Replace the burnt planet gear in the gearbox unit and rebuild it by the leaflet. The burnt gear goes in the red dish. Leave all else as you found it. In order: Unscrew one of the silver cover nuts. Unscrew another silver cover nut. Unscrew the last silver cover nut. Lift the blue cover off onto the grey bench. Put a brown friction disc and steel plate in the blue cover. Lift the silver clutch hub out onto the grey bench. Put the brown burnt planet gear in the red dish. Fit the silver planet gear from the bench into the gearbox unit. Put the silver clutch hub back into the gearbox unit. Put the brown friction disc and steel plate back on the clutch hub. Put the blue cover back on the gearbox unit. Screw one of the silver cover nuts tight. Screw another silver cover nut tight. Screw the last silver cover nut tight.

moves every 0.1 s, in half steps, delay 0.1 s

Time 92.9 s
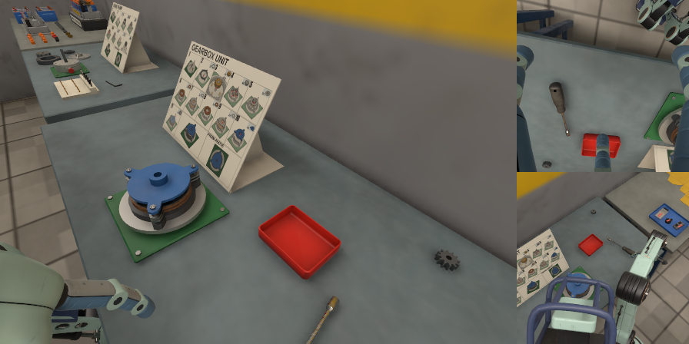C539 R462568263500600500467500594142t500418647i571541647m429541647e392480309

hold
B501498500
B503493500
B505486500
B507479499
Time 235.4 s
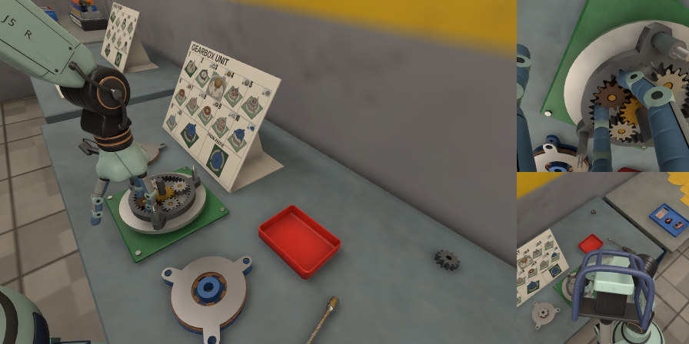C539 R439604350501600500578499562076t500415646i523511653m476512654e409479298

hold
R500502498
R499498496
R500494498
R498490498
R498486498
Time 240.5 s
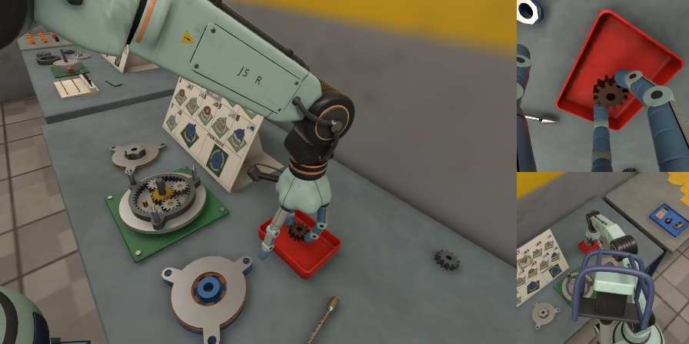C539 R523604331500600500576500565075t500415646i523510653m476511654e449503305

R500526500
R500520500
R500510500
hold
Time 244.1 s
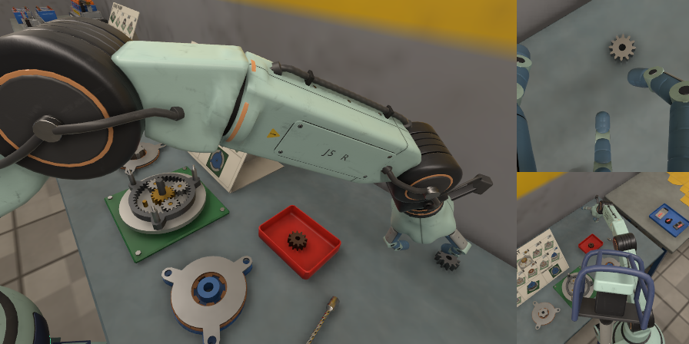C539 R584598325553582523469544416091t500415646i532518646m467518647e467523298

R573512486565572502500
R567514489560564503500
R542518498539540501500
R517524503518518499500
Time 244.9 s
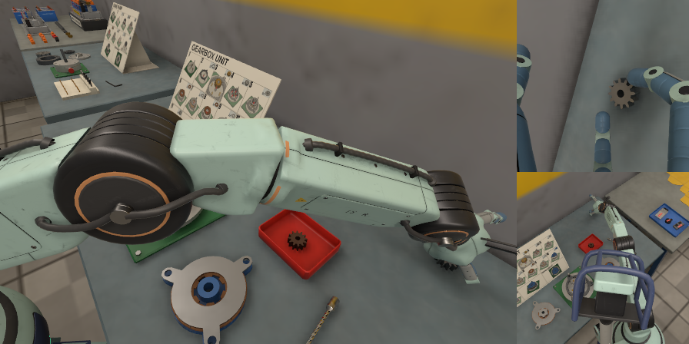C539 R600603323566570527435571473091t500415646i532518646m467518647e475539296

R503510504
R503520507
R503524507
R503522504
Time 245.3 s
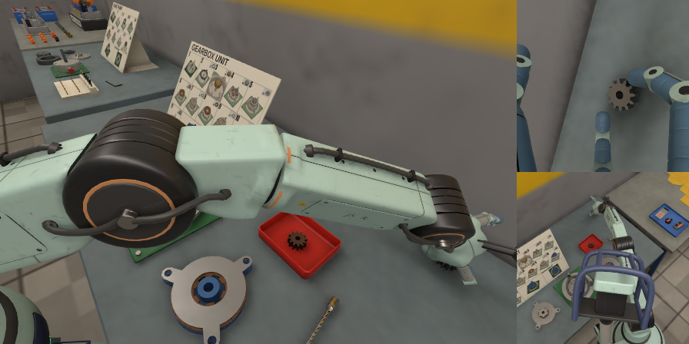C539 R601606324566570527436571473091t500415646i532518646m467518647e475541296

R502520500
R500516500
R500510500
hold
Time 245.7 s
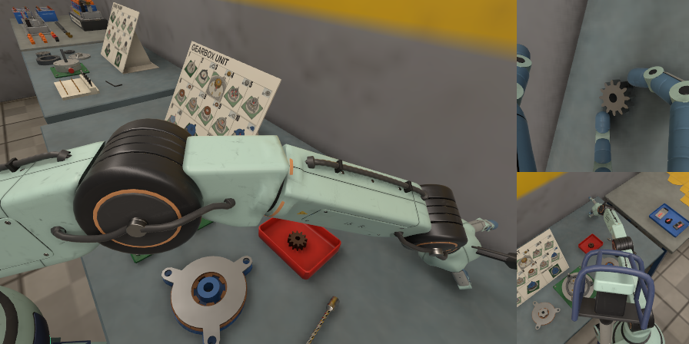C539 R601610324566570527436571473091t500415646i532518646m467518647e476544296

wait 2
Ri490495502m510494502
Ri491495503m509495503
Ri491495503m509495503
Ri490494501m510494501
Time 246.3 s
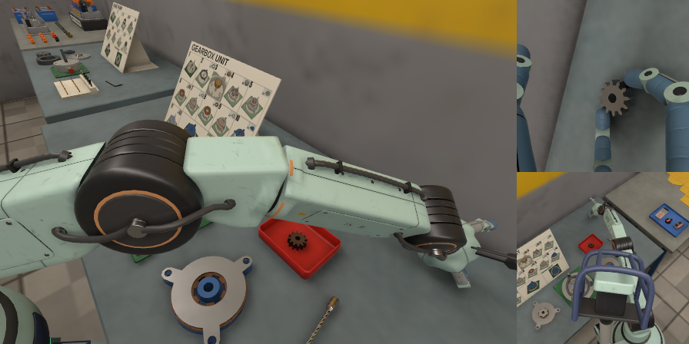C539 R601610324566570527436571473083t500415646i527516648m473515648e476544296

Ri490494501m510495501
Ri490495501m511495501
Ri487496500m514496499
Ri484496497m516496497
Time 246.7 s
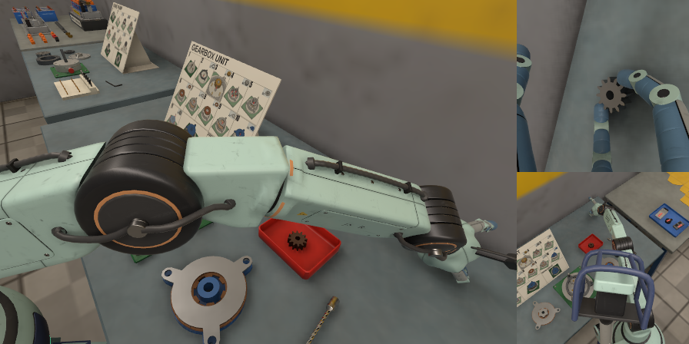C539 R601610324566570527436571473077t500415646i524511652m476511652e476544296

Ri484497496m515497496
hold
hold
R500494500
R498486500
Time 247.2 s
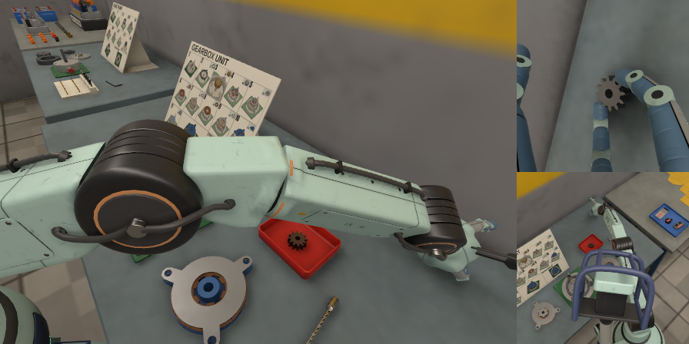C539 R601610324566570527436571473075t500415646i524510653m476510653e476544296

R494482499
R487482496
R469484488
R447490480
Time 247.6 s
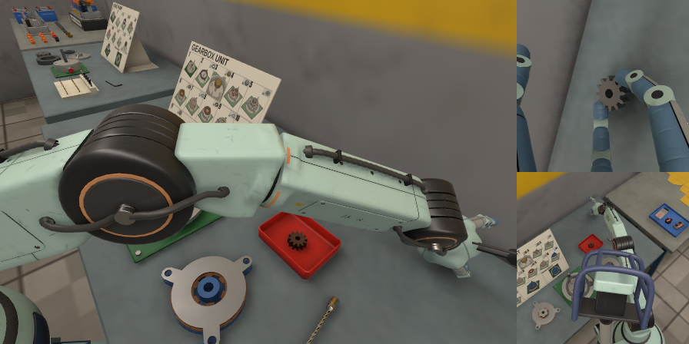C539 R599607324566570527436572473075t500415646i524510653m476510653e475540296

R423494472
R411500470
R407502471
R409500471
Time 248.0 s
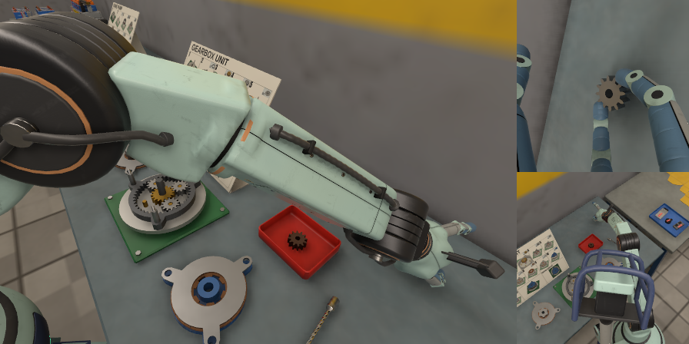C539 R582606318567569527436572473075t500415646i524510653m476510653e466521294

R414496468
R418496465
R431502469
R447510478
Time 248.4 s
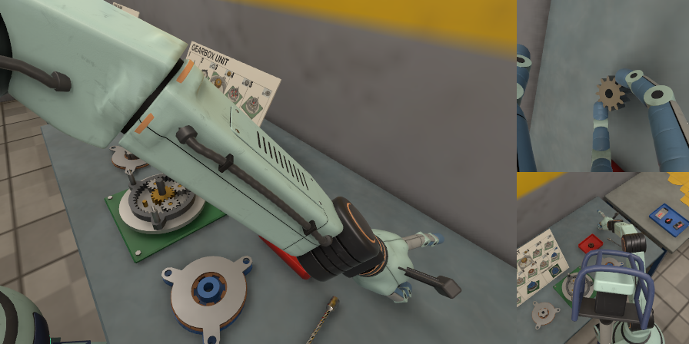C539 R564605311567570527436572473075t500415646i524510653m476510653e456507292

R471518489
R491522496
R498516500
hold
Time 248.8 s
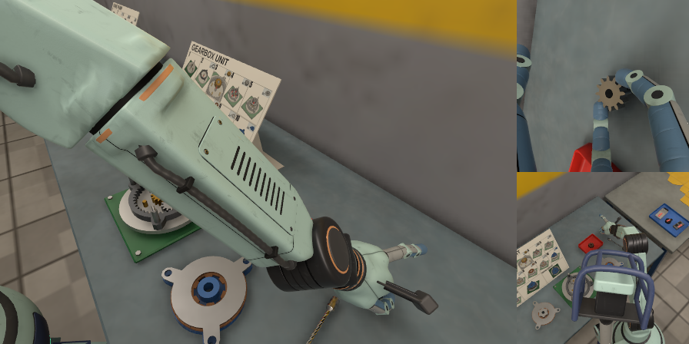C539 R558609309566570527436571473075t500415646i524510653m476510653e454504290

hold
hold
R500504500
R498508500
R498506500
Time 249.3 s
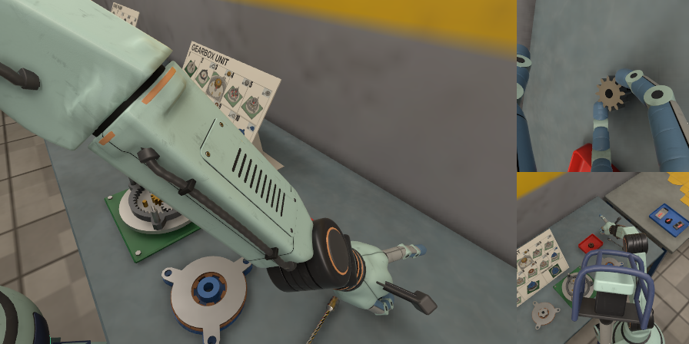C539 R558609309566570527436571473075t500415646i524510653m476510653e454505291

hold
hold
Ri508506498m492506498
Ri508507498m492507498
Ri508508498m492508498
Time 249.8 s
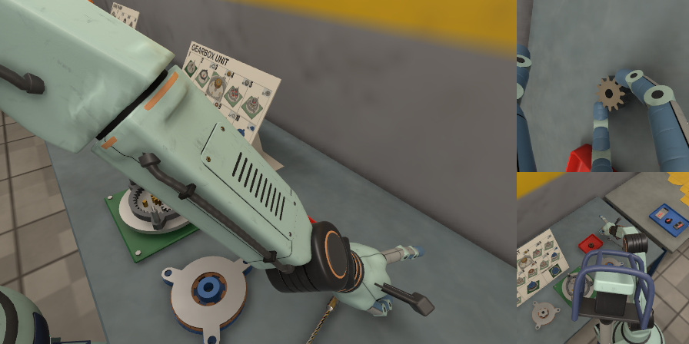C539 R558610309566570527436571473076t500415646i524511653m476511653e455505291

Ri507506498m493506498
Ri502502497m498502497
Ri500500497m500500497
hold
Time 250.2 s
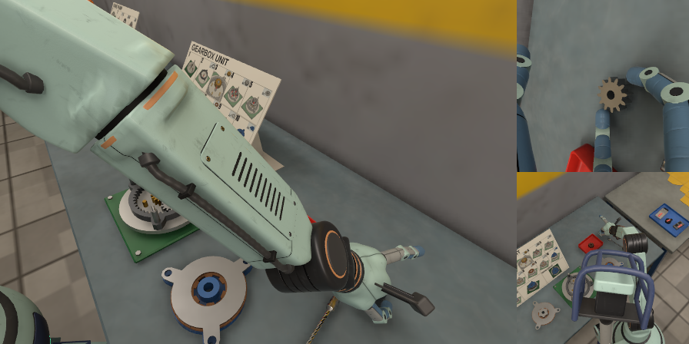C539 R558610309566570527436571473090t500415646i532518650m468518650e455505291

hold
Ri500500499m500500499
Ri500500499m500500499
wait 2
R500486500
R500474500498498500500
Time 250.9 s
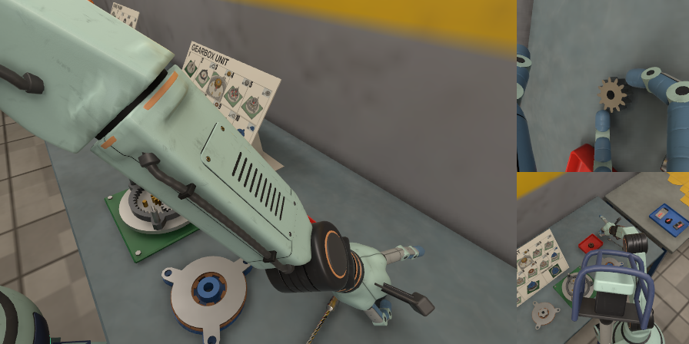C539 R558610309566570527436571473088t500415646i531518647m469518647e455505291

R500478502491490506500
R501488504481484510500
R500492502476480511500
R500494502474478513500
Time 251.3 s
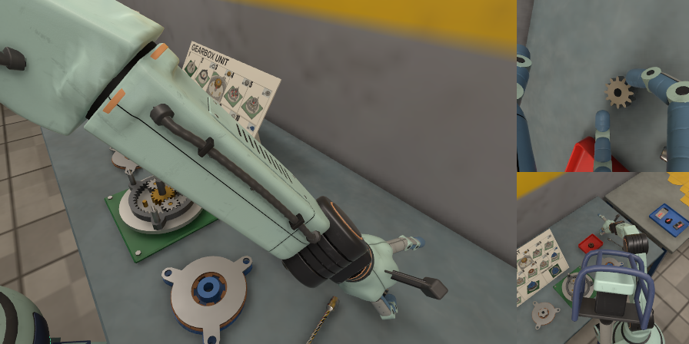C539 R558606309560575526435566461088t500415646i531518647m469518647e453503291

R501494504472474515500
R503494506467466521500
R503492507462458524500
R505490507459448530500
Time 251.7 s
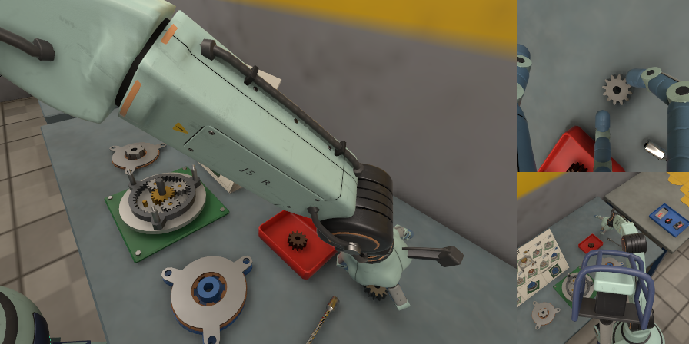C539 R558604310547585521439549438088t500415646i531518647m469518647e455505292

R508490509458440537500
R510494508462438538500
R508500509472444536500
R505502507480452532500
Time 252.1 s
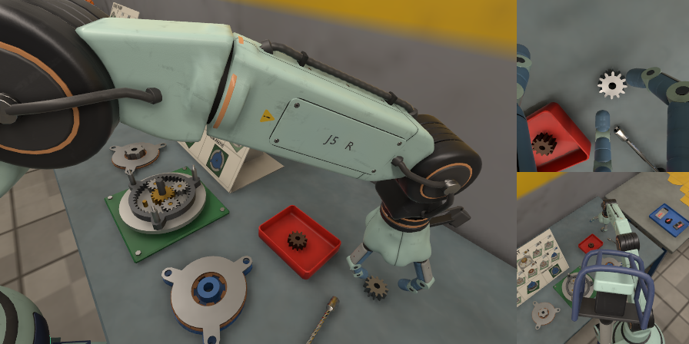C539 R559603312514599506468510406088t500415646i531518647m469518647e464518296

R503510506486466523500
R501518504494486511500
R498516502
hold
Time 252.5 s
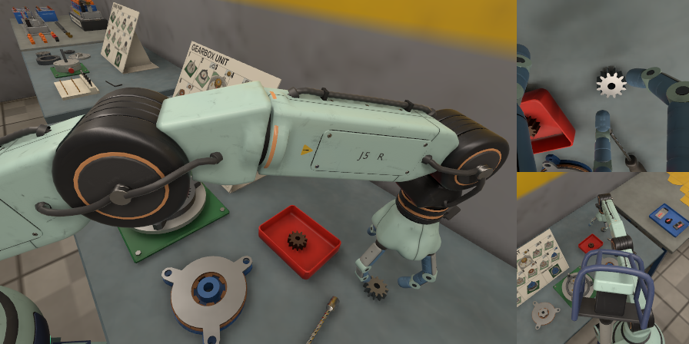C539 R559605312499600499487499401088t500415646i531518647m469518647e473537298

hold
R498516500
R496532499500498500500
R498532498
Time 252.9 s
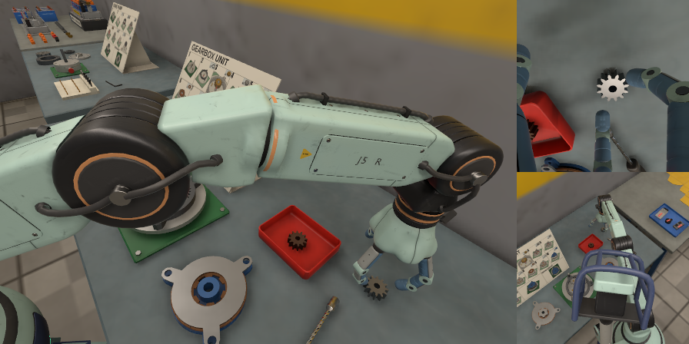C539 R558608312499600499487499401088t500415646i531518647m469518647e473537299

R500524498
hold
R500504500
R500500500
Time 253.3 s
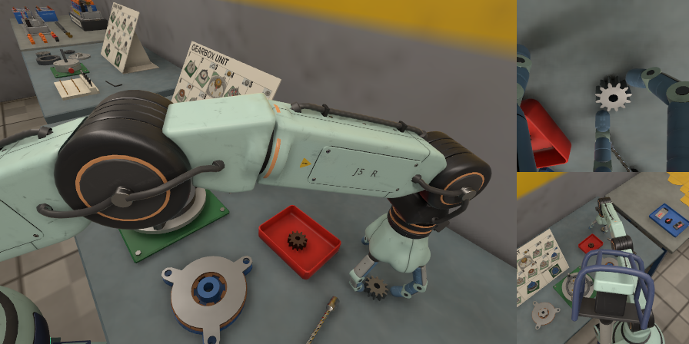C539 R558612312499600499488499401088t500415646i531518647m469518647e474538299

hold
Ri492496500m508496500
Ri491495503m509495503
Ri491495502m509495502
Ri491495502m509495502
Ri490496501m510495501
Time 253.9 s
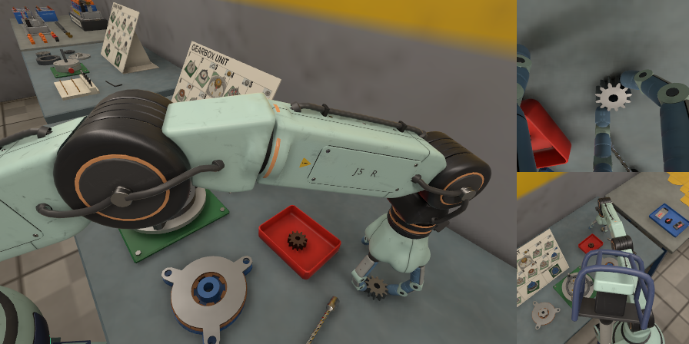C539 R558612312499600499488499401080t500415646i526515649m474515649e474538299

Ri490496501m510496501
Ri488496500m512496500
Ri486496498m514496498
Rm514496497
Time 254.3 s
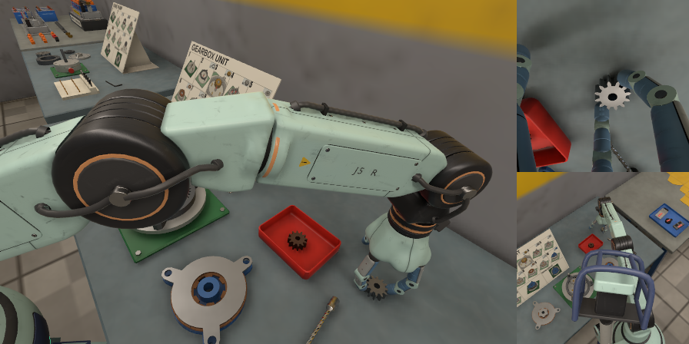C539 R558612312500600499488499401076t500415646i524512653m476512653e473537298

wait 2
R500496502
R498484502
R498460500
R494440501500498500500
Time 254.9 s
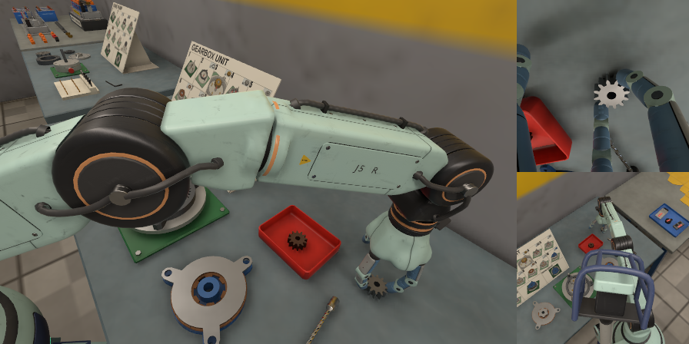C539 R558610312499600499488499401075t500415646i524511654m477511653e473537299

R479438506500486500500
R460446512500470500500
R430454520500454500500
R404458529500442500500
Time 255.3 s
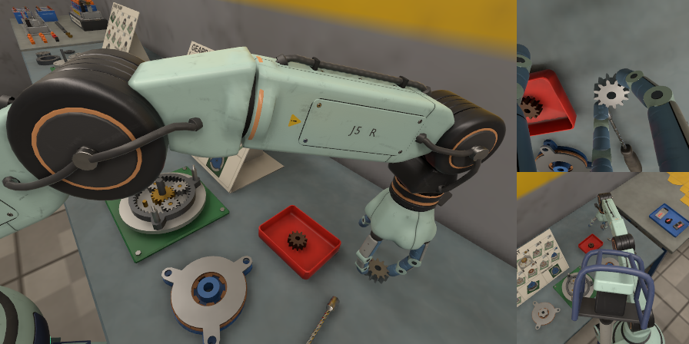C539 R554598313500600499499499400075t500415646i524511654m477511653e469526299

R390466531500438502500
R384472534500436502500
R384476534500436502500
R383478537500436502500
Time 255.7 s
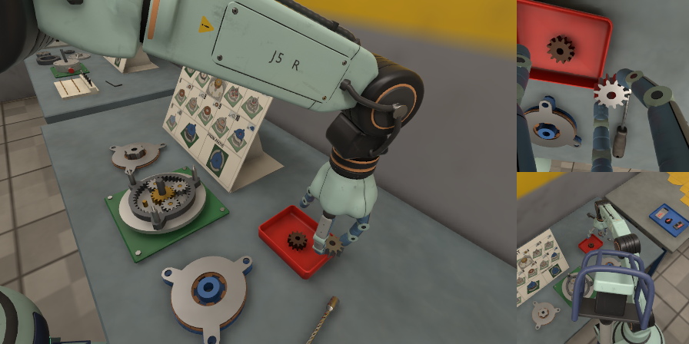C539 R531591320501600499543499410075t500415646i524511654m477511653e450503300

R385482536500438502500
R383486537498436502500
R382486533498436502500
R384484531500436502500
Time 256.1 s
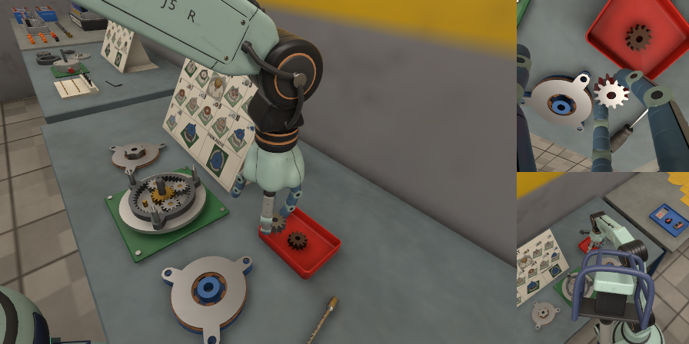C539 R506587328501600499580499440075t500415646i524511654m477511653e431489300

R386484532500436502500
R385486538501436504500
R383490539499436504500
R381490535498436502500
